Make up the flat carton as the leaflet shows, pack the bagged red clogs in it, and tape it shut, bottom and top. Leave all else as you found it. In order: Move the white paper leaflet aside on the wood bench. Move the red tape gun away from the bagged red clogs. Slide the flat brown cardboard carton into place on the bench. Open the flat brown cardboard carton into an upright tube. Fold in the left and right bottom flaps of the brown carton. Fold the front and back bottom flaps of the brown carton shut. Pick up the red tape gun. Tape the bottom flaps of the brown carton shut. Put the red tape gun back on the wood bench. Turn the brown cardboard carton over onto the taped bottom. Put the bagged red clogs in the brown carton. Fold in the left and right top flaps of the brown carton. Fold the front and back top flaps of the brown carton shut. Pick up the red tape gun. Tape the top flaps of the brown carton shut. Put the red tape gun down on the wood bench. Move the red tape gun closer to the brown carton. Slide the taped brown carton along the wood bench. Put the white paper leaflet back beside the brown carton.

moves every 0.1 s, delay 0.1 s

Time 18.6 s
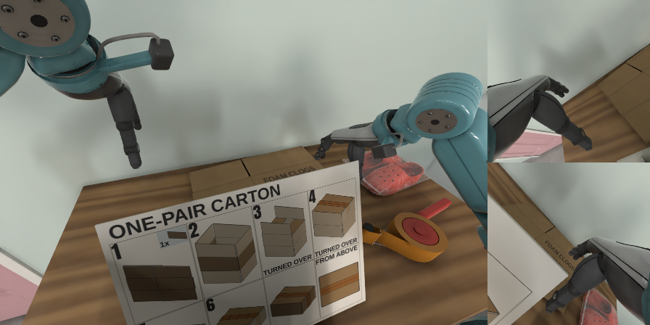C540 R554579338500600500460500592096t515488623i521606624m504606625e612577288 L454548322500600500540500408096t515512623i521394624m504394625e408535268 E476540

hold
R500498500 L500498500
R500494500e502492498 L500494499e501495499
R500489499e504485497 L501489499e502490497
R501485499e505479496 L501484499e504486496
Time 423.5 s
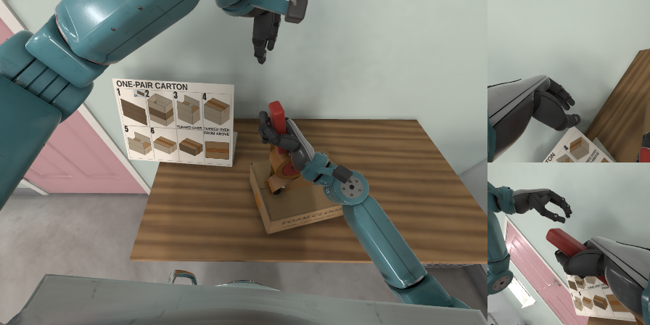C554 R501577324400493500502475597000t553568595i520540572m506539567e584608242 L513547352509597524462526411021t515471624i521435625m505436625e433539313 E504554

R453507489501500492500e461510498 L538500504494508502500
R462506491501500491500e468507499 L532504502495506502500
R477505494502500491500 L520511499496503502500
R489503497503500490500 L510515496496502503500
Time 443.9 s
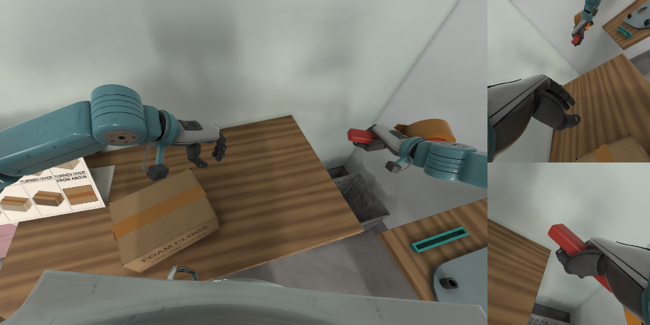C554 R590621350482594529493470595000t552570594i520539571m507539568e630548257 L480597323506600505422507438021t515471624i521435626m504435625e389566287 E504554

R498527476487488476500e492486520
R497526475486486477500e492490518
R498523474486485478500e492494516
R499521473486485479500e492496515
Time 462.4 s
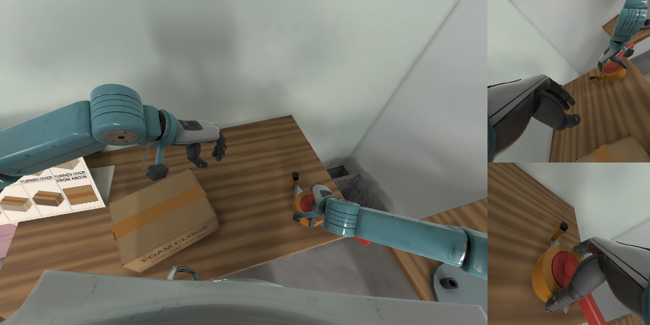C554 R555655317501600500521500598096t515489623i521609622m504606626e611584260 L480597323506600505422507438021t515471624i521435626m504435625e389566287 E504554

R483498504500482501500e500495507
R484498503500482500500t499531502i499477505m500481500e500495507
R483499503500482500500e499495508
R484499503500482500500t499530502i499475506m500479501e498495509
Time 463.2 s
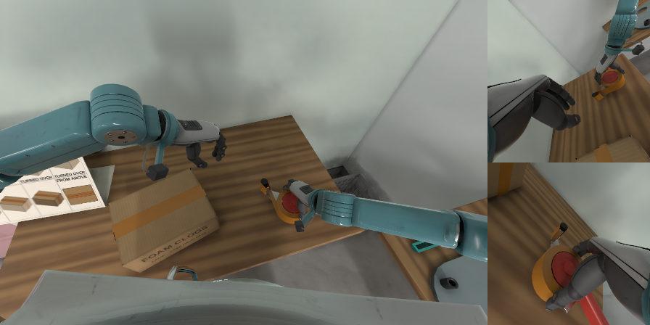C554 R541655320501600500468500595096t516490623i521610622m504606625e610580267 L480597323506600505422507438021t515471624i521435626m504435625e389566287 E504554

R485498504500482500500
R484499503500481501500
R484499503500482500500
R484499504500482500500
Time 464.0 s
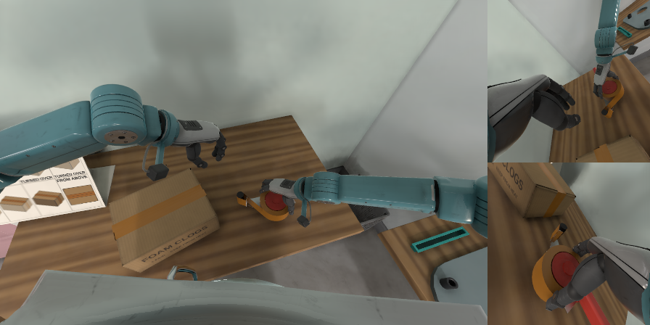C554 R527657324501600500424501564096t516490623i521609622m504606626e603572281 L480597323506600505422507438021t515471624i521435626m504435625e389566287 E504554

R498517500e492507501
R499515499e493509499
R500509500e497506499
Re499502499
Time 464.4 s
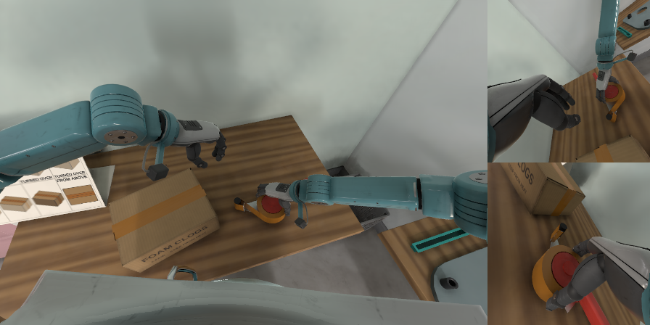C554 R526664324501600500420501560096t515490623i521609622m504606626e598574283 L480597323506600505422507438021t515471624i521435626m504435625e389566287 E504554

hold
hold
R501502500t498522503i500481505m501484501
Rt499507501i500494502m500494500
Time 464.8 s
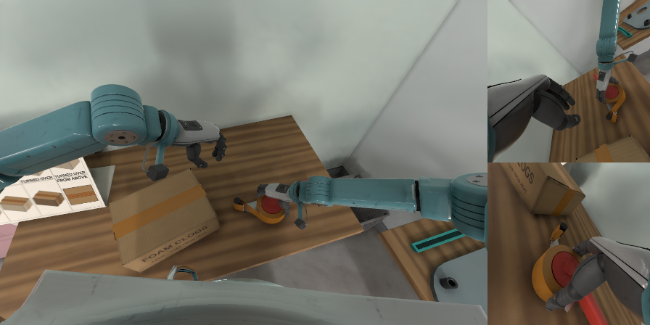C554 R526664324500600500420500560096t515490623i521610621m504607625e598575283 L480597323506600505422507438021t515471624i521435626m504435625e390566287 E504554

Rt500499500i500501500m500501500
Rt500499500i500501499m500501499
Rt500498500i500500499m500501499
Rt500499500i500500499m500502498
Rt500496499i499505497m500505497
Rt500487493i499513491m500510493
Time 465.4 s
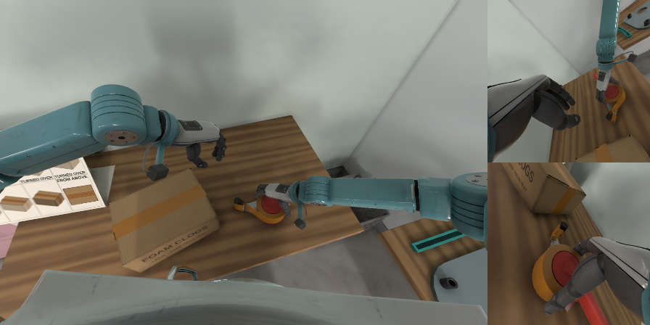C554 R526664324501600500420501560096t515486622i521612620m504610624e598575283 L480597323506600505422507438021t515471624i521435626m504435625e390566287 E504554

Rt504481488i500518485m500512491
Rt500486490i500512490m500510493
Rt500495496i501504497
Rt498501500i500498503m500502499
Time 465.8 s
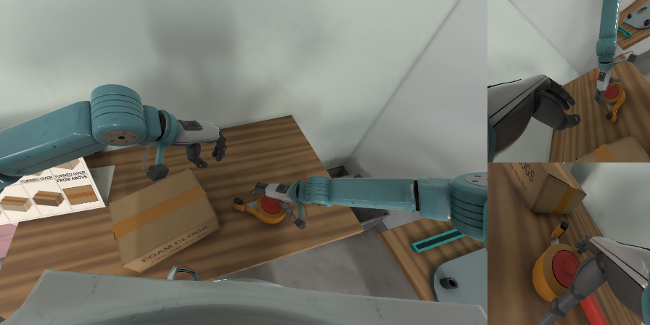C554 R526665324501600500420501560096t517469612i521629607m504622615e598575283 L480597323506600505422507438021t515471624i521435626m504435625e389566287 E504554

Ri500496505
Ri500495504
Ri500496503
Ri500497502
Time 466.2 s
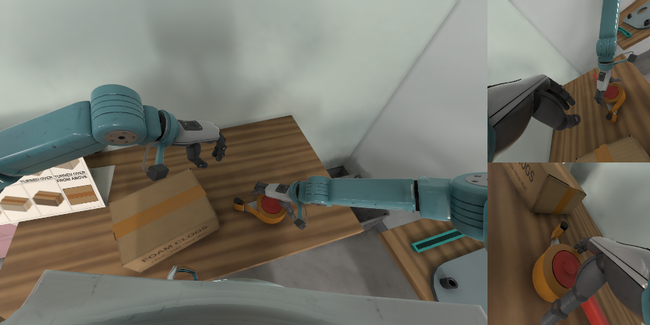C554 R526665324501600500420501560096t515470613i521624612m504623615e598575283 L480597323506600505422507438021t515471624i521435626m504435625e389566287 E504554

hold
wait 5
R500478500
R500455501
R500445501
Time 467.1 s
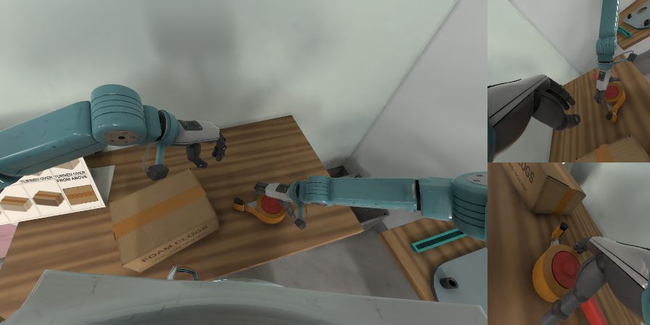C554 R526661324501600500420501560096t515471613i521622614m504623615e599573283 L480597323506600505422507438021t515471624i521435626m504435625e389566287 E504554

R501445499e517466505
R508447499500503500500e519467500
R518451499499507500500
R531460499499512500500
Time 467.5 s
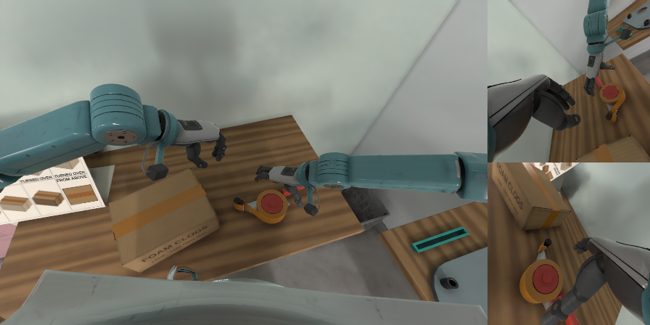C554 R527638324501600501421500562096t515471613i521622614m504623615e608560284 L480597323506600505422507438021t515471624i521435626m504435625e390566287 E504554

R542469499500515500500
R548474499500517500500
R550476500500518500500
R550476500499519500500
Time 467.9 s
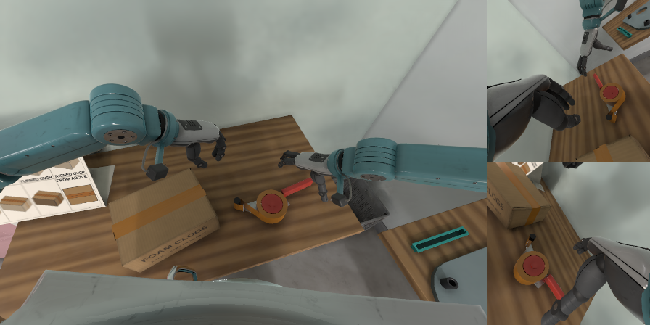C554 R544623324501600501436500577096t515471613i521622614m504623615e620551273 L480597323506600505422508438021t515471624i521435626m504435625e389566287 E504554

R549476500499519500500e521482466
R549476501500518500500e518482466
R550476501500518500500
R551476501500518500500
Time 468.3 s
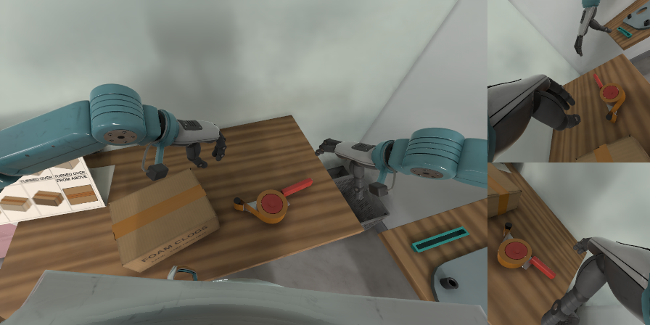C554 R565613324500600500459500591096t515471613i521622614m504623615e630544257 L480597323506600505422508438021t515471624i521435626m504435625e389566287 E504554

R547477501500517499500
R529486501500510499500
R510495501500504500500
R501500501
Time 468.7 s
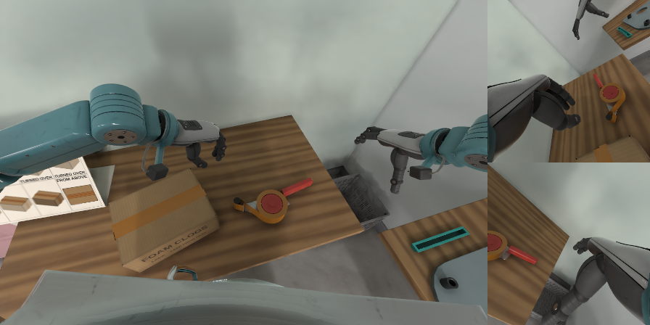C554 R583604324500600500480500598096t515471613i521622614m504623615e634541245 L480597323506600505422508438021t515471624i521435626m504435625e389566288 E504554

hold
L499502498500501500500t500503500i500497500m500497500
L492517488500506501500t500509500i500491500m500491500
L484534478499512502500t500514500i500486500m500486500
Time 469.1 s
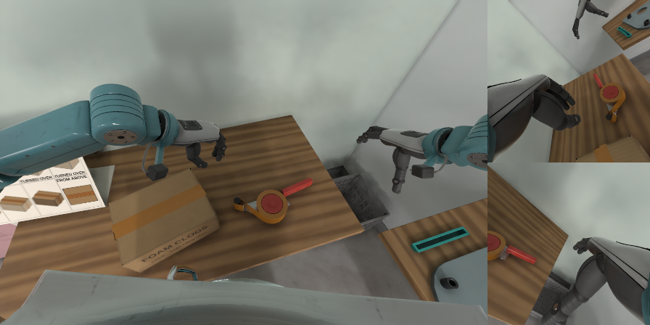C554 R583604324500600500481500598096t515471613i521622614m504623615e634541245 L480597323506600505421508439022t515472624i521435626m504434625e389566287 E504554

L480542473499516502500t500518500i500483500m500483500
L481544472499516502500t500519500i500482500m500482500
L482545473498516503500t500519500i500482500m500482500
L482545473498516503500t500516501i500482500m500482500
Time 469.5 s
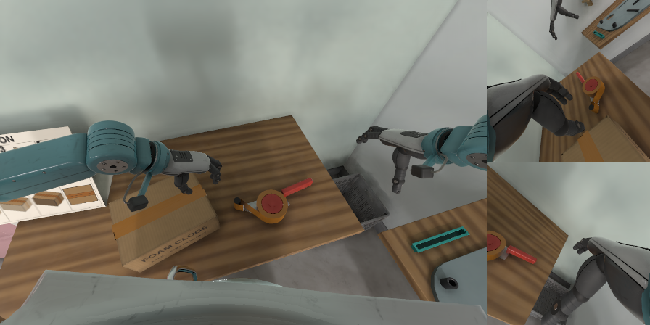C554 R583604324500600500481500598096t515471613i521622614m504623615e634541245 L473613312504600503410504456058t515490624i521416626m504416625e381567276 E504554

L482542471499514502500t500517499i500484499m500483500
L481536467500512502500
L479525462502507502500
L477515458503503502500
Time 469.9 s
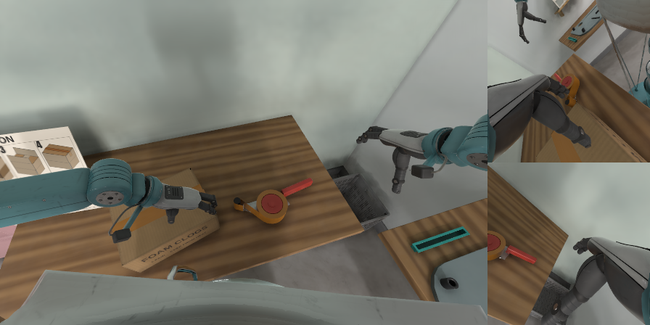C554 R583604324500600500481500598096t515471613i521622614m504623615e634541245 L465631299500600501403501476096t515510624i522396625m504395626e376566268 E504554

L477512456504501501500
L478515460505500501500
L485525473508500502500
L492534489511500503500
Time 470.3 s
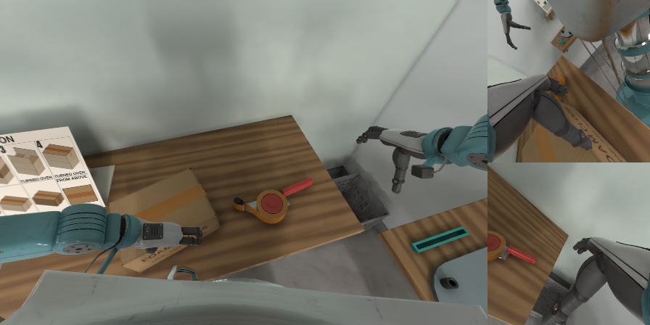C554 R583604324500600500481500598096t515471613i521622614m504623615e634541245 L455637282498600508402500478096t515512623i522395624m504394626e369560255 E504554

L495534502510500503500
L494527512508500502500
L493515521506500501500
L493505526504500501500
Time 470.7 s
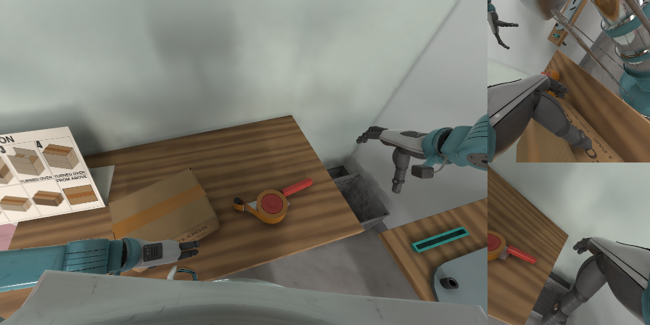C554 R583604324500600500481500598096t515471613i521622614m504623615e634541245 L452651282495598521402500478096t515512623i522395624m504394626e371566251 E504554

L492501530
L491501532501500501500
L490501535
L490502537501500500500
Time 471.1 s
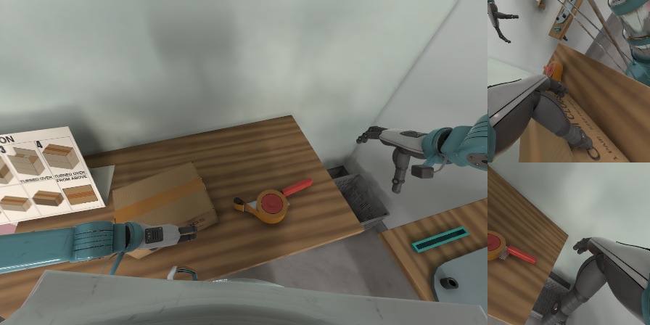C554 R583604324500600500481500598096t515471613i521622614m504623615e634541245 L448652294494597525402500478096t516512623i522395624m504394626e372566255 E504554

L490502539t498500500
L491501540e506493525
L490500541
L488499541t498499500
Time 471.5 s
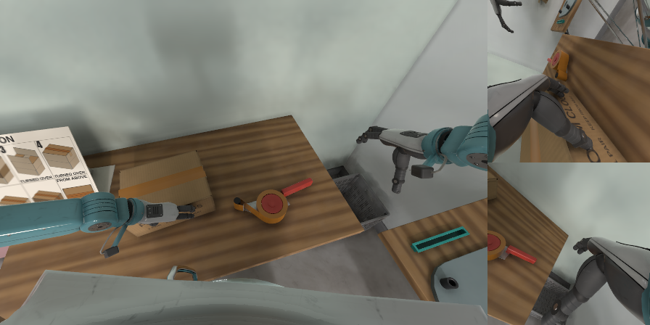C554 R583604324500600500481500598096t515471613i521622614m504623615e634541245 L444653310494597525402500478096t516513623i522395624m504394626e374564264 E504554

L489499540
L489499541
L489499541
L490498540t499500499
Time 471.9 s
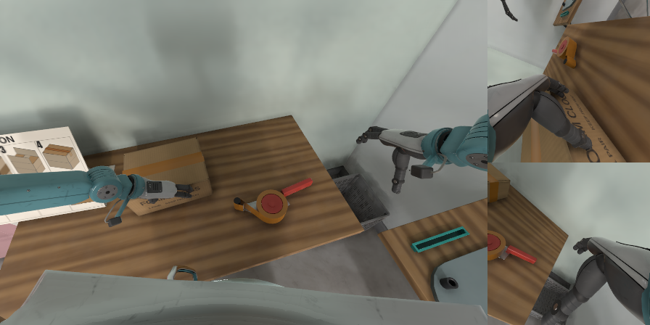C554 R583604324500600500481500598096t515471613i521622614m504623615e634541245 L439653328494597525402500478096t515512623i522395624m504393626e378560275 E504554

L492496532
L495492521
L497478503499500500500
L498463488497500499500t500499501
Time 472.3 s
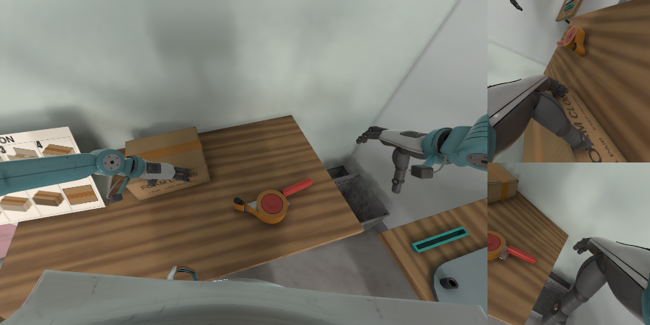C554 R583604324500600500481500598096t515471613i521622614m504623615e634541245 L436651341494597525402500478096t515512622i522395624m504393626e381562280 E504554

L496453484495500499500
L494448488494500499500t501499501
L493446491493500498500t501501501
L493445492493500498500
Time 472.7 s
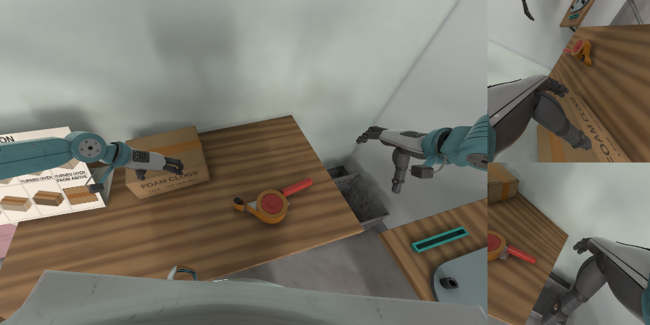C554 R583604324500600500481500598096t515471613i521622614m504623615e634541245 L434632336495598520402500478096t515511623i522395624m504393626e374552274 E504554

L493445492493500498500
L494448492493500499500e494482491
L496468495
L499488498
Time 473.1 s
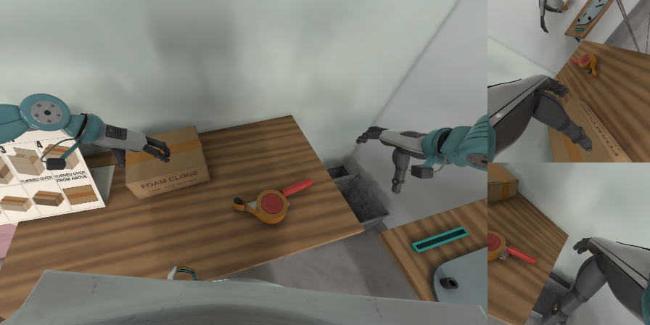C554 R583604324500600500481500598096t515471613i521622614m504623615e634541245 L431609333497599511403500478096t515512623i522395624m504393626e370544268 E504554

L500499500499500499500
hold
hold
hold
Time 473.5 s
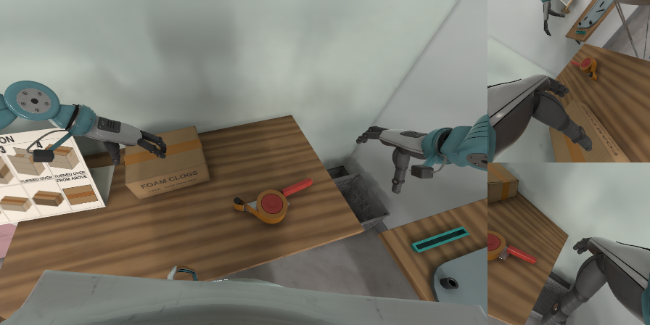C554 R583604324500600500481500598096t515471613i521622614m504623615e634541245 L431606332498600509402500478096t515512623i522395624m504393626e370543267 E504554

B498505499
B495515498
B492526497
B489536495
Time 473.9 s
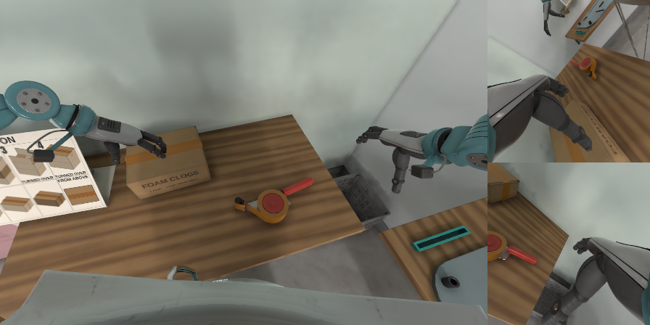C554 R583604324500600500481500598096t515471613i521622614m504623615e633541245 L431606332498600509402500478096t515512623i522395624m504393626e369543267 E504554

B487544494
B485551493
B483556492
B481560491
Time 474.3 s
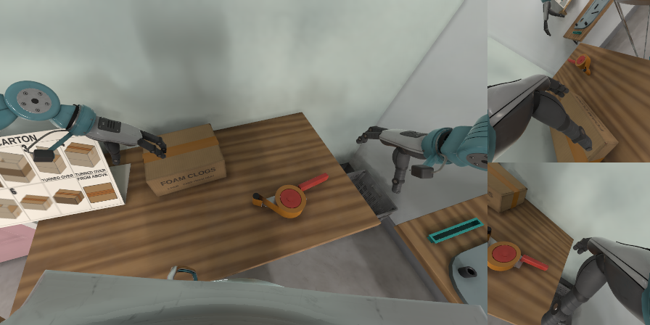C554 R583604324500600500481500598096t515471613i521622614m504623615e633541245 L431606332498600509402500478096t515512623i522395624m504393626e370543267 E504554

B481562491
B481562491
B482561492
B483557492
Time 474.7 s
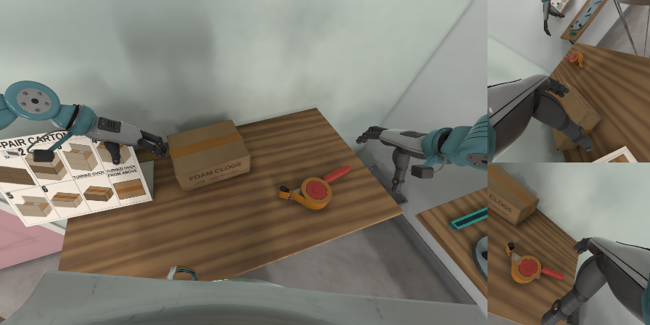C554 R583604324500600500481500598096t515471613i521622614m504623615e634541245 L431606332498600509402500478096t515512623i522395624m504393626e370543267 E504554

B484552493
B486545494
B488537495
B491528496
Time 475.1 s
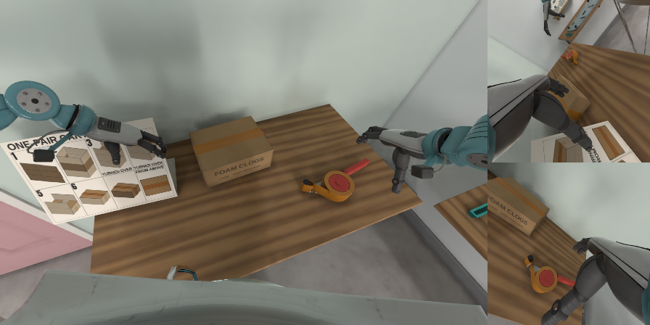C554 R583604324500600500481500598096t515471613i521622614m504623615e634541245 L431606332498600509402500478096t515512623i522395624m504393626e371543268 E504554

B495518497
hold
hold
hold
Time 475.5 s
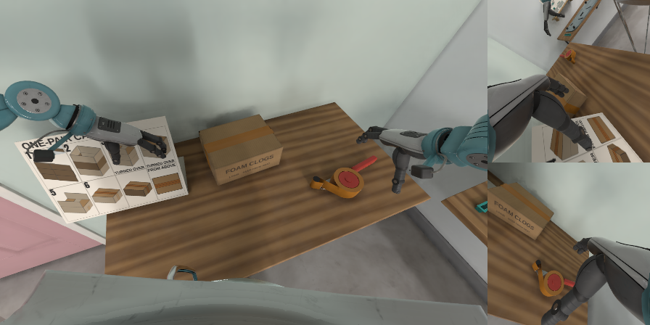C554 R584604324501600500481500598096t515471613i521622614m504623615e635541245 L432607332499600509402501478096t515512623i522395624m504393626e371543268 E504554

hold
hold
hold
hold
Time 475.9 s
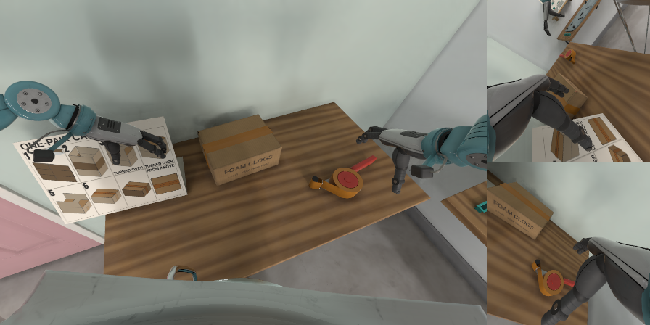C554 R583604324500600500481500598096t515471613i521622614m504623615e634541245 L431606332498600509402500478096t515512623i522395624m504393626e370543267 E504554

hold
hold
hold
L495495502498493500500t500493502i500509502m500505500
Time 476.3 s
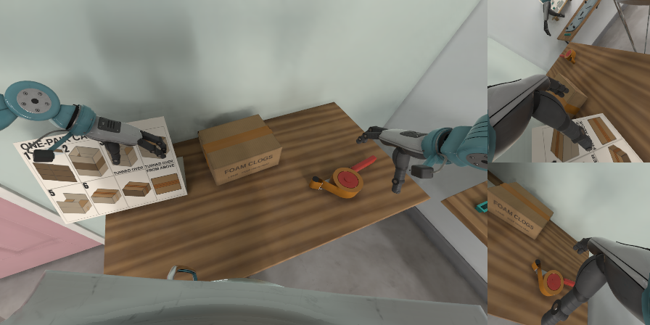C554 R583604324500600500481500598096t515471613i521622614m504623615e634541245 L431606332498600509402500478096t515512623i522395624m504393626e370543267 E504554

L491491503496485501500t500488502i500515502m500511500
L489489504496482502500t500486501i500515501m500511500
L489490504496482502500i500510500m500511500
L489489505495483501500t500494500i500509499m500512500
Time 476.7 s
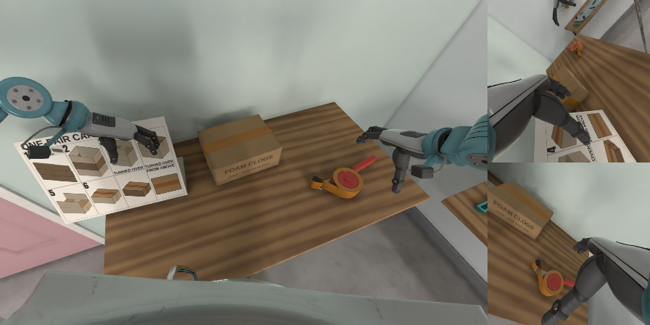C554 R583604324500600500481500598096t515471613i521622614m504623615e634541245 L428603333496600504408498462083t515503624i521408626m504403625e369541265 E504554

L489489505495483501500i500503500m500512500
L489490506496482501500t499499498i500504500m500505500
L489491505496482502500t500493499m500504500
L489491505495482502500t500494500i500507499m500502499
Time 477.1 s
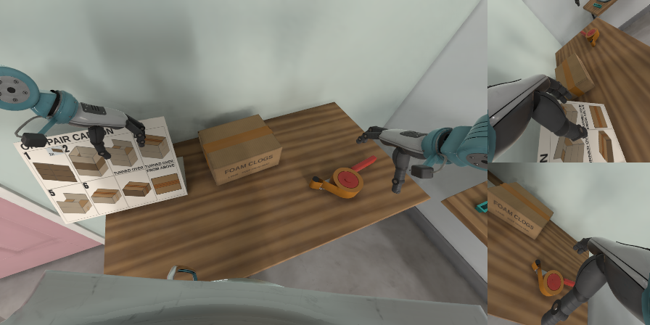C554 R583604324500600500481500598096t515471613i521622614m504623615e634541245 L423599335494600496421493439066t515496625i521415626m504415626e369540264 E504554

L488491505495483501500t500500499i500501500m500502500
L487491505496483501500t500498500
L485491505496482502500
L485491505495482502500
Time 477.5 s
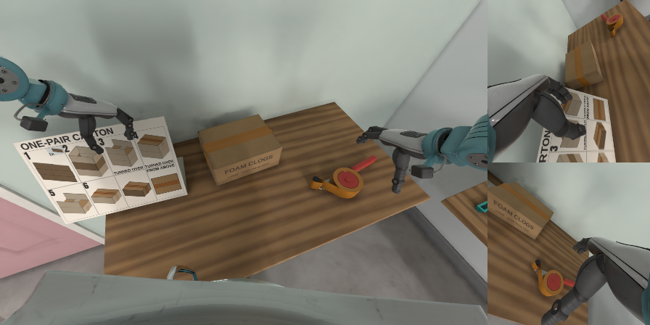C554 R583604324500600500481500598096t515471613i521622614m504623615e634541245 L418595337494599488439487422060t515492624i521418626m504417625e368539263 E504554

L485492506495483502500
L483494507496483502500
L482495507496482501500
L481495507496482501500
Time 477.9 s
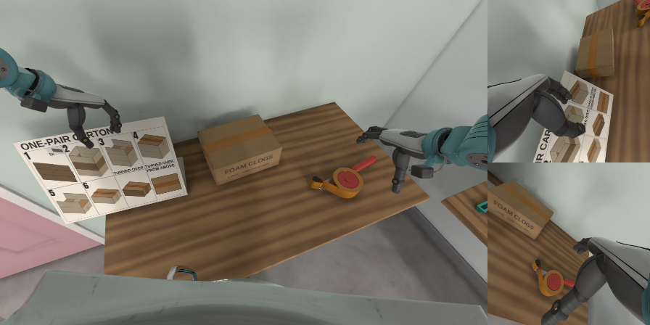C554 R583604324500600500481500598096t515471613i521622614m504623615e634541245 L411592339496598479462479410058t515490624i521417626m504417625e369538264 E504554

L480496507495483502500
L479497508495483502500
L478497509496483502500
L477497508496482502500e502495507
